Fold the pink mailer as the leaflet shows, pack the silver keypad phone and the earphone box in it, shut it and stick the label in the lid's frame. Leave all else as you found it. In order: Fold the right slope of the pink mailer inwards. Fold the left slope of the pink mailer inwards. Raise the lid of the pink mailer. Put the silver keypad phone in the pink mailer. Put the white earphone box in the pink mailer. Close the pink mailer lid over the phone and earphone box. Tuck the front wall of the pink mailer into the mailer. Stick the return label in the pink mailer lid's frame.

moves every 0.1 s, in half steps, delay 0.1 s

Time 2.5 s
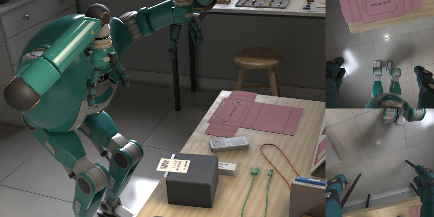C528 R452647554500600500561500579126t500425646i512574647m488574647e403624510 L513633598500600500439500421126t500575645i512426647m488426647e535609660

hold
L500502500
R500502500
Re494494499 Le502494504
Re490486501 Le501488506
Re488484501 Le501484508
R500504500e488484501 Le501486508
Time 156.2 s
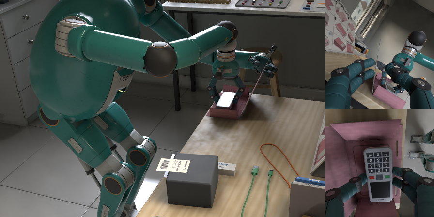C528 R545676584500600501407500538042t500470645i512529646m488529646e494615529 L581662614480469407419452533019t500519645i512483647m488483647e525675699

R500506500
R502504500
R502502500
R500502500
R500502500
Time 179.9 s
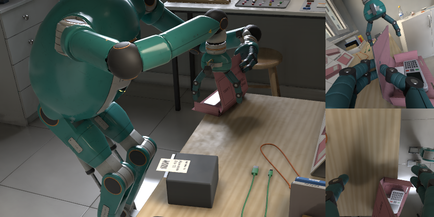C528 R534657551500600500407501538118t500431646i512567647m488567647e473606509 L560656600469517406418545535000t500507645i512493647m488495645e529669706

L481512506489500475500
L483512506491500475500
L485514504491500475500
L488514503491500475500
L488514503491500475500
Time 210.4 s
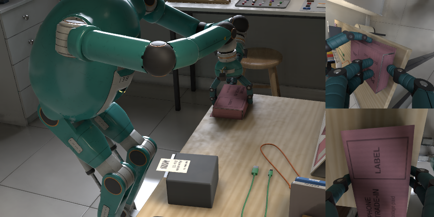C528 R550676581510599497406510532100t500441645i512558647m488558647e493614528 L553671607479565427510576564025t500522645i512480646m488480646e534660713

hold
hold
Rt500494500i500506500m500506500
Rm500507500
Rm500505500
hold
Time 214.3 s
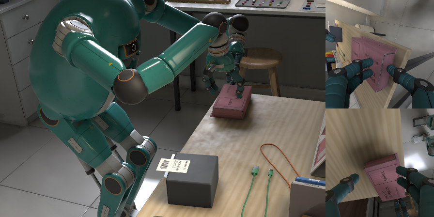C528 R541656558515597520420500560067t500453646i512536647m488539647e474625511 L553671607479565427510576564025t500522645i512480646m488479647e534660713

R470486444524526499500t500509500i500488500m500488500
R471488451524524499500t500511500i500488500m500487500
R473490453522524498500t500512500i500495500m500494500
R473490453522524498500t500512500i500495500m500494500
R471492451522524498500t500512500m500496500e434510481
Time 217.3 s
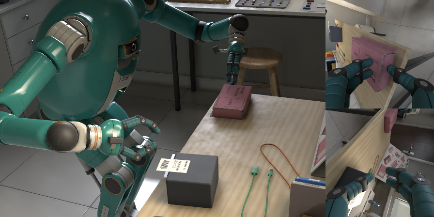C528 R485653490588531537517408535022t500480645i512519646m488519646e378644514 L553671607479565427510576564025t500522645i512480646m488479647e534660713

R470528457522524498500
R475534451522526498500
R479534451522524498500e492518515
R494530461518520498500
R509526473514516500500
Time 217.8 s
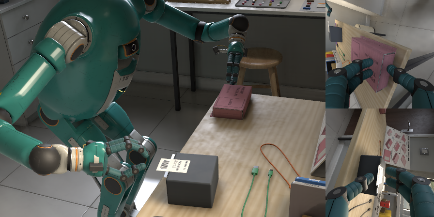C528 R479662476595522521521403508022t500480645i512519646m488519646e374651520 L553671607479565427510576564025t500522645i512480646m488479647e534660713

R519518490
R524512501502504500500
R518506502
hold
hold
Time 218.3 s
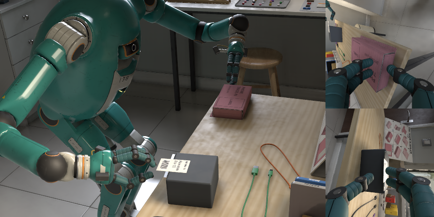C528 R483665475596521517521402503022t500480645i512519646m488519646e377653520 L553671607479565427510576564025t500522645i512480646m488479647e534660713

R504498502
R508496505
R513496505
R516496504
R518496504
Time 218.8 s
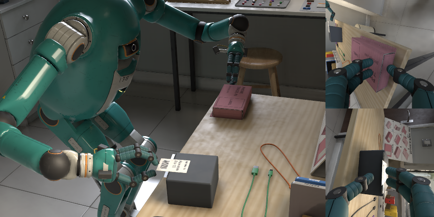C528 R486664476596521517521402503022t500480645i512519646m488519646e377653519 L553671607479565427510576564025t500522645i512480646m488479647e534660713

R518496504
R516496504
R514496503
R512498503e503494494
R508500503
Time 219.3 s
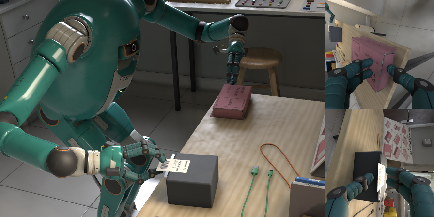C528 R490663477596522517521402504022t500480645i512519646m488519646e379652518 L553671607479565427510576564025t500522645i512480646m488479647e534660713

hold
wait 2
Rt500504500i500496500m500496500
hold
Rt500504500i500496500m500496500
Rt500504500i500496500m500496500
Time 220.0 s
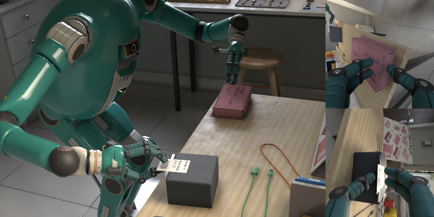C528 R490663477596522517521402504015t500484645i512515646m488516646e379652517 L553671607479565427510576564025t500522645i512480646m488479647e534660713

Rt500504500i500496500m500496500
Rt500504500i500496500m500496500
Rt500504500i500496500m500496500
Rt500504500i500496500m500496500
Rt500504500i500496500m500495500
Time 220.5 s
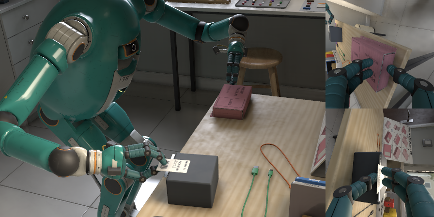C528 R490663477596522517521402504004t500489645i512510646m488510646e379652517 L553671607479565427510576564025t500522645i512480646m488479647e534660713

Rt500499500i500496500m500495500
Ri500496500m500495500
Rt500503499i500498499m500499499
Rt500510497i500496498m500496498
Rt500514494i500493496m500493496
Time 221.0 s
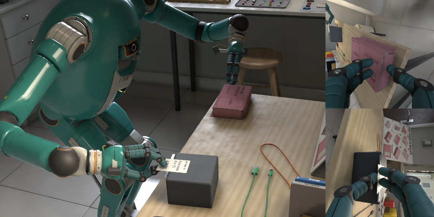C528 R490663477596522517521402504000t500491645i512506646m488506646e379652517 L553671607479565427510576564025t500522645i512480646m488479647e534660713

Ri500492496m500491496
Rt500511495i500491496m500490495
hold
hold
Rm500491496
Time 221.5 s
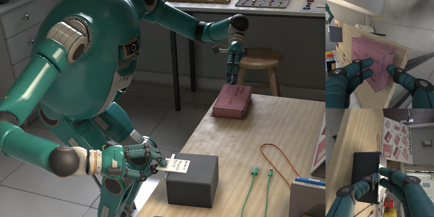C528 R490663477596521517521402504000t500493645i512506646m488506646e379652517 L553671607479565427510576564025t500522645i512480646m488479647e534660713

R498498498
R498496498
R496492500
R494490503
R494490503
R496490502
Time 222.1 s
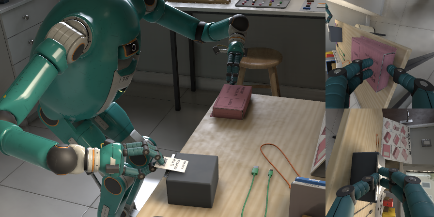C528 R489661477596522517521402504000t500493645i512506646m488506646e378651518 L553671607479565427510576564025t500522645i512480646m488479647e534660713

R496488502
R496488502
R498490502
R498490502
R498488502
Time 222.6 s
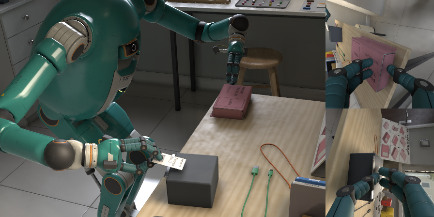C528 R488658477596522517521402504000t500493645i512506646m488506646e377650517 L553671607479565427510576564025t500522645i512480646m488479647e534660713

R500488502
R502488502
R500490502
hold
hold
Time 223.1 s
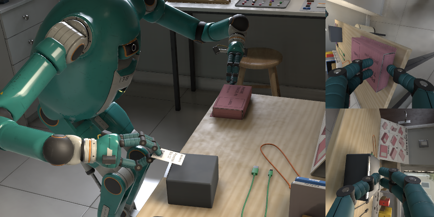C528 R488655478596522517521402504000t500493645i512506646m488506646e376648517 L553671607479565427510576564025t500522645i512480646m488479647e534660713

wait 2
Re511526507
Re523546514
Re527548515
R506500505e525542513 L500500500
R514498516e519530508 L500496500502500500500
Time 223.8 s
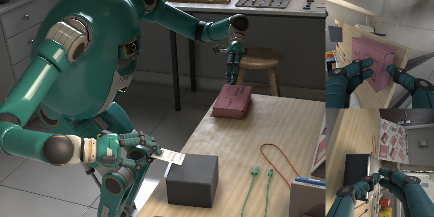C528 R488655478596521517521402504000t500493645i512506646m488506646e381658520 L553671607479565427510576564025t500522645i512480646m488479647e534660713

R525494529502500502500 L502488502502500498500
R535490544502502502500 L502484502504498498500
R542490555502502504500 L500482502506498497500
R544490559504502504500 L500482502506498497500
R544494559504502502500 L502482500506498499500
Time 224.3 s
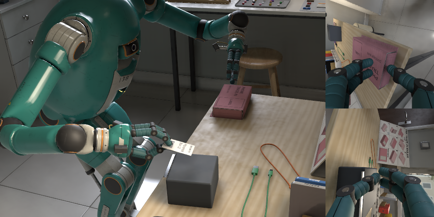C528 R496653487596523517523403502000t500493645i512506646m488506646e382659520 L553668608481567429510574567025t500522645i512480646m488479647e536657712

R546498559504502504500 L502482496506498499500
R546502557504502504500 L503486492506498497500
R544504555504502504500 L503490488506498497500
R542504555504504504500 L504492484506498497500
R544502557504504504500 L504494482506498499500
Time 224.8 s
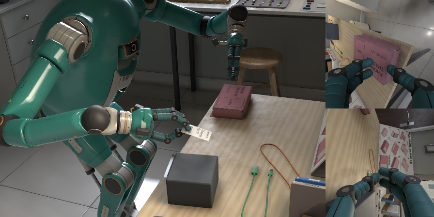C528 R508653503595527516527404498000t500493645i512506646m488506646e383654516 L554664606484572433511569571025t500522645i512480646m488479647e540653709

R544500561504502504500 L504496482504498498500
R542500563504502504500 L506496481504498498500
R540502563504502504500 L506496481504498498500
R537504564504504504500 L504498482504498498500
R535508566504504504500 L504498484506498497500
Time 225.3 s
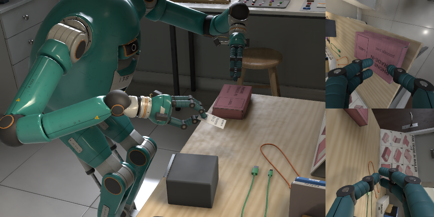C528 R521654522594530514531405494000t500493645i512506646m488506646e395656511 L556662601486576436510565575025t500522645i512480646m488479647e544651702

R531508568504502504500 L504498482506498497500
R527508569504502504500 L504498482504498498500
R525506569504502504500i500490495 L506500483504498498500
R525508569504502504500 L506500483504498498500
R527512569504502504500 L504498480504498498500
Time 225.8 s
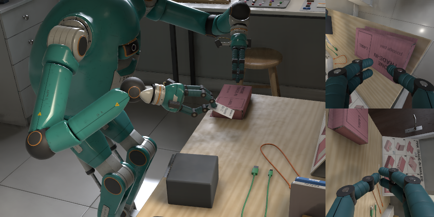C528 R528656539593533512535407490000t500493645i512506646m488506646e408667515 L557662597489579440510561578025t500522645i512480646m488479647e546649697

R529514569502502504500 L506496483504498496500
R529512569502502504500 L506496483504498496500
R525510569504502504500 L504498482504498498500
R523512569504502504500 L506498483504498498500
R523514567 L506500483504498498500
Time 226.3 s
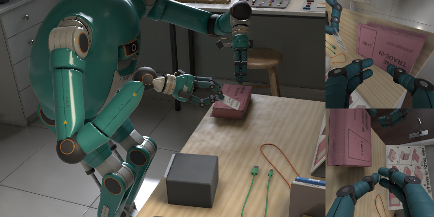C528 R536659559592537511538408487000t500493645i512506645m488506646e425679526 L558662592491582443510558581025t500522645i512480646m488479647e548647691

R524518561 L506500485504498498500
R519520548 L503500488504500498500
R512516536 L503500490502500498500
R508512523 L503500494
R503506510 L500500498
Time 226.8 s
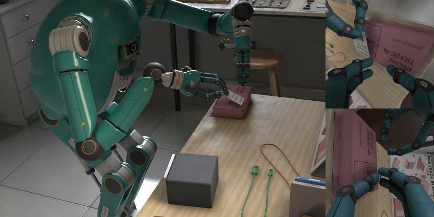C528 R542664574592538511539409486000t500493645i512506645m488506646e435686538 L560662588493584446510555583025t500522645i512480646m488479647e549645685

hold
R500500500
hold
L498500498t500496501i500504501m500505500
R496500498502500500500 L497500492
R494500497 L496500483t500496500i500505500m500505500
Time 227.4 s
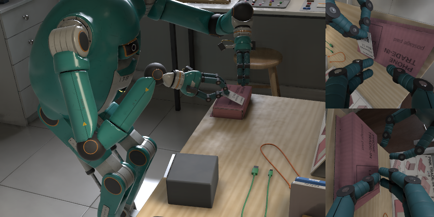C528 R542664575592538511539409486000t500493645i512506645m488506646e435686539 L560662587493584446510555583022t500520646i512481647m488481647e549645685

R492500497502502498500 L493500473t500494500i500506500m500505500
R494500497 L489500469t500494500i500506500m500505500
R498502498502500500500 L489500469t500495500i500505500m500505500
L489500469t500495500i500506500m500506500
R500502500 L491504469t500495500i500506500m500506500
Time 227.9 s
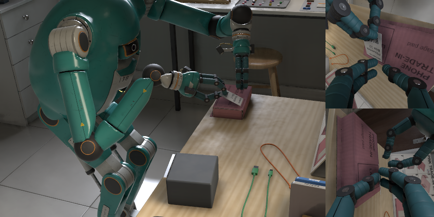C528 R540665574592537511538409484000t500493645i512506645m488506646e433686539 L557662579493584446510555583006t500512646i512490647m488489647e549644677

R500502502 L491510471t500495500i500506500m500506500
L491512473i500502500m500502500
L492512479t500496498i500504498m500504498
L494510485t500493496i500507497m500506497
L495506489t500490495i500509496m500509496
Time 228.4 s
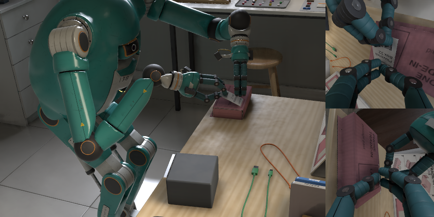C528 R540665575592537511538409484000t500493645i512506645m488506646e433686539 L555665572493584446510555583000t500506644i512496646m488496646e548645672

Lt500491496
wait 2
L502502500
L502506500
R498502500 L502508500
L502508500
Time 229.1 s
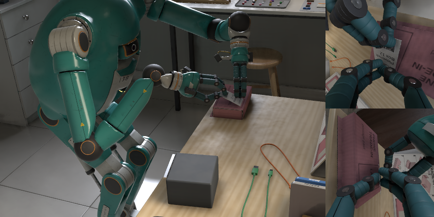C528 R540665575592537511538409484000t500493645i512506645m488506646e433686539 L555666572493584446510555583000t500504644i512497646m488497645e548646671

L502508500
L502508500
L500506500
L500506502
hold
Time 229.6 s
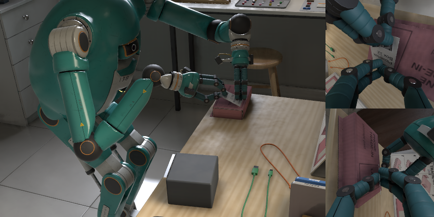C528 R540665575592537511538409484000t500493645i512506645m488506646e433686539 L555668572493584446510555583000t500504644i512497646m488497645e548646672

L500504500t500493497i500506498m500505498
Lt500497499i500502499m500502499
L500500500t500498499
Lm500502499
Lt500497499
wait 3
R502500500
L500498500
R502500498 L502498498
R502500498 Li500503499m500503499
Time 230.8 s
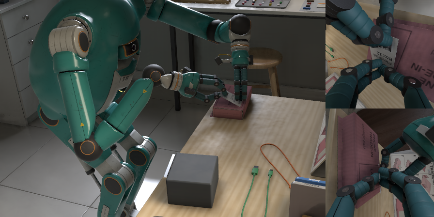C528 R540665575592537511538409484000t500493645i512505645m488506646e433686539 L555668572493584446510555583000t500505645i512497646m488496646e547647672

Lt500496498i500504499
Lt500495497i500505498m500504498
Lt500494497m500505498
Lt500493497i500506497m500506498
Lt500493497m500506498
Lt500492496i500507497m500506497
L500502500m500506497
L500504500
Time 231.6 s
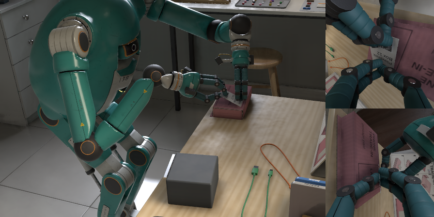C528 R541665574592537511538409484000t500493645i512506645m488506646e433686539 L556668571493584446510555583000t500504644i512497646m488497646e548646672

L500504500t500493497
Ri500491496 Lt500497499i500503499m500502499
L500504500
Lt500497499
Li500503499
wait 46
Rt500506497i500496498m500496498
Rt500501500i500499500m500499500
Rt500498500i500502500m500502500
Rt500497500i500503500m500503500
R502500500t500497500i500504500m500504500
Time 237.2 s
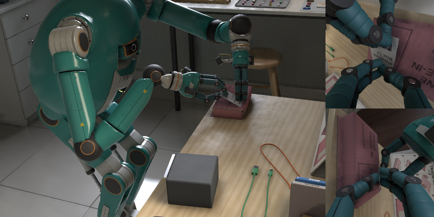C528 R541665574592537511538409484000t500491645i512507646m488507646e433686539 L556668571493584445510555583000t500505645i512497646m488497646e547647672

Ri500503500m500503500
Rt500498500
Rt500499499
R498500500
R498500502 L500502500
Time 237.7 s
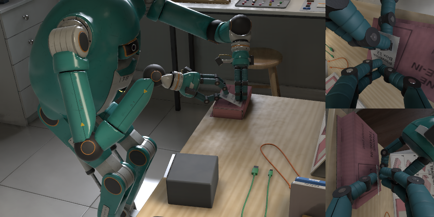C528 R541665575592537511538409484006t500487645i512510646m488510646e433686539 L556668571493584446510555583000t500504645i512497646m488497646e547647672

R496500504
R492502503t500501500 L500502500
R490502503500498500500
R490504503 L500502500
R492504503500498500500t500501500
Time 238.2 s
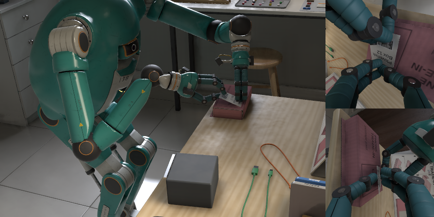C528 R539665575592537512539409484005t500488645i512510646m488510646e432687539 L556668571493584446510555583000t500504645i512497646m488497646e547647672

R492504503500496500500 Lm500503499
R490502503500496500500 Lt500496498i500504498m500504499
R488502503500496500500 L500502500m500503499
R490502503500496500500t500499500i500501500m500501500 Lm500504498
R490502503500496500500t500498501i500502501m500502501 Lt500495498i500504498
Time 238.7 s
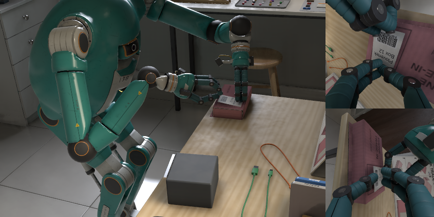C528 R536666576592537515539409486005t500488645i512510646m488510646e428686537 L556669572493584446510555583000t500504645i512497646m488497646e547647672

R490500503500496500500 Lt500494497i500505498m500505498
R490500503500494500500 L500502500t500493496i500506497m500506497
R490500503m500501500
R490498503500496500500i500501500
R494498501500496500500 Lt500492496i500507497m500507497
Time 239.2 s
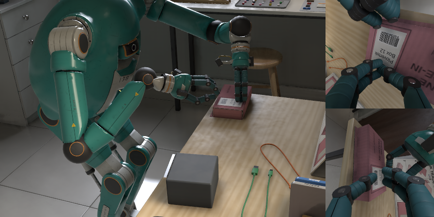C528 R533666577591537518540409487008t500487645i512512647m488512647e425685536 L556669572493584446510555583000t500504644i512497646m488497646e547647672

L500502500
R500500500
L500502500
hold
R498494496500498500500t500491500i500508500m500508500 L500502498
R496486485500496500500t500483500i500517500m500517500
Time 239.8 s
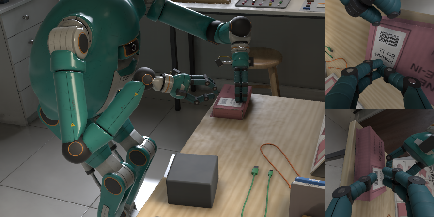C528 R532666577591537520540409488009t500487645i512513647m488512647e425685534 L556670572493584446510555583000t500504644i512498646m488498646e547647672

R491474471500492500500t500476500i500524500m500524500 L500502500
R484464458500486500500t500474500i500527500m500527500 L500504500
R479462449500484500500t500480500i500521500m500521500
R476468447500486500500 L500502500
R474476445500486500500
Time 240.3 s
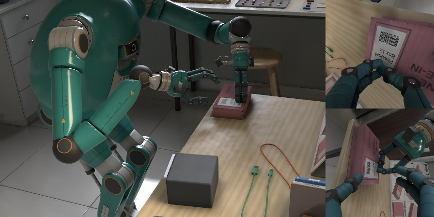C528 R529658569588537528541409492068t500456646i512542647m488542647e421674520 L556670572493584446510555583000t500503644i512498646m488497646e547648672

R472482443500486500500
R472482441500486500500
R474482439500486500500
R474480439502486500500e448428474
R474482443502486500500
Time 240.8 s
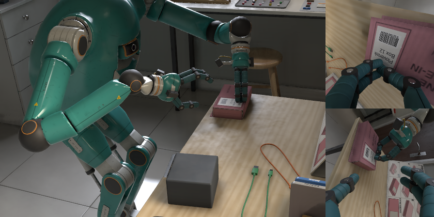C528 R520652551583538541542409498078t500452646i512547647m488547647e402648504 L556670572493584446510555583000t500503644i512498646m488497646e547648672

R474484445500486500500
R472486441500486500500
R474486443500486500500
R477484449500486500500
R480486460500490500500
